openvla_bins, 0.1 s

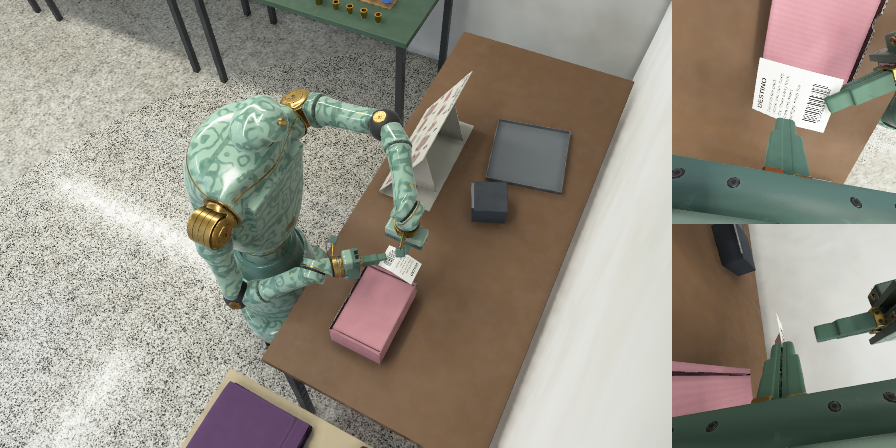R 138 101 1735, 98 -18 9, -1 -49 -87, 0. L 202 74 1687, 8 52 85, -87 -38 31, 0. Base. Camera 1715, -7 -52 -85

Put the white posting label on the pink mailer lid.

128 128 128 128 128 128 0 128 128 128 128 128 128 0 126 110 128
